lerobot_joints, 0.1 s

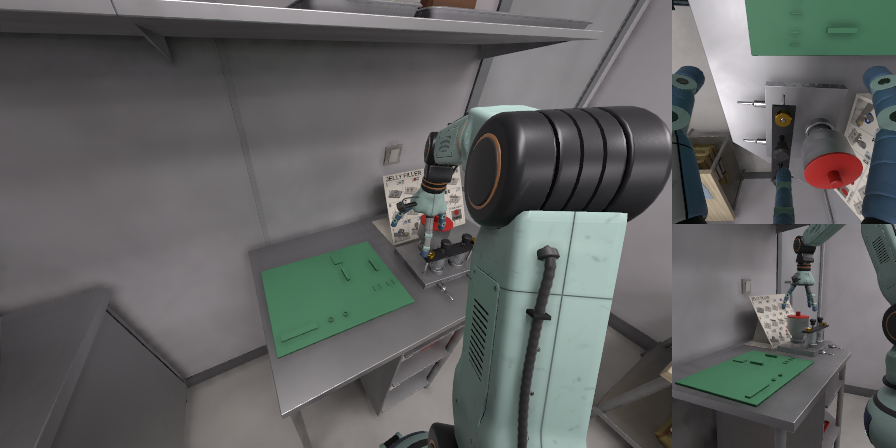R joints 40 14 91 5 69 -4, 376 -304 242, 0 0 -100, 80 -60 0, 142, tips 0 -82 146, 71 41 147, -72 41 146. Torso joints 280. Base. Camera 48 168 665, 70 -39 -60, -49 -87 0
{"j1.pos": 39.8, "j2.pos": 14.5, "j3.pos": 90.8, "j4.pos": 5.0, "j5.pos": 68.7, "j6.pos": -4.4, "grip.pos": 100, "thumb_x.pos": 0.0, "thumb_y.pos": -82.1, "thumb_z.pos": 146.3, "index_x.pos": 70.9, "index_y.pos": 40.8, "index_z.pos": 146.6, "middle_x.pos": -71.5, "middle_y.pos": 41.1, "middle_z.pos": 146.4, "t1.pos": 280.0, "forward.pos": 0.0, "left.pos": 0.0, "turn_left.pos": 0.0}

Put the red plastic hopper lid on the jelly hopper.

{"j1.pos": 38.0, "j2.pos": 10.4, "j3.pos": 97.0, "j4.pos": 4.8, "j5.pos": 66.8, "j6.pos": -9.7, "grip.pos": 100, "thumb_x.pos": 0.0, "thumb_y.pos": -82.2, "thumb_z.pos": 146.3, "index_x.pos": 70.7, "index_y.pos": 40.9, "index_z.pos": 146.7, "middle_x.pos": -71.5, "middle_y.pos": 40.9, "middle_z.pos": 146.4, "t1.pos": 280.0, "forward.pos": 0.0, "left.pos": 0.0, "turn_left.pos": 0.0}
